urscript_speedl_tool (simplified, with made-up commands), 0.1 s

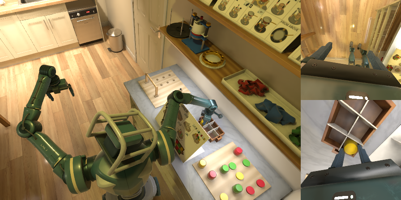R 437 1195 731, 0 100 0, -30 0 -95, 42. L -525 857 692, 0 100 0, 95 0 31, 110. Base. Camera 1274, 1 79 62, 100 -1 0

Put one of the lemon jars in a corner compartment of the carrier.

right: speedl(in_tool([-0.004, -0.007, 0.006, 0.00, 0.00, 0.00]), a=5)
right: rq_move(186)
left: speedl(in_tool([0.000, 0.000, 0.000, 0.00, 0.00, 0.00]), a=5)
left: rq_move(0)
set_base([0.000, 0.000, 0.00])
